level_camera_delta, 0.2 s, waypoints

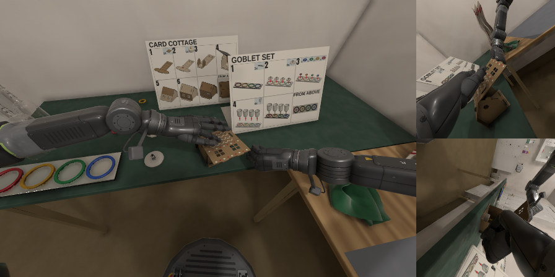R 156 431 297, -29 47 84, -93 9 -37, 0, tips 22 44 80, 17 48 125, 6 43 74, -10 40 66, -23 39 60. L -29 369 276, 34 94 7, -92 35 -19, 15, tips 54 -101 79, 19 -110 122, 4 -151 105, -18 -144 98, -40 -122 87. Base. Head 3 40. Camera 473, -1 77 64, 100 1 0

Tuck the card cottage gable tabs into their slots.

R500500500500500500500t501500500i500500500m500500501r500500500l500500500 L500501500500500500497t500500500i507507503m500497496r500500500l500499498 B500500500
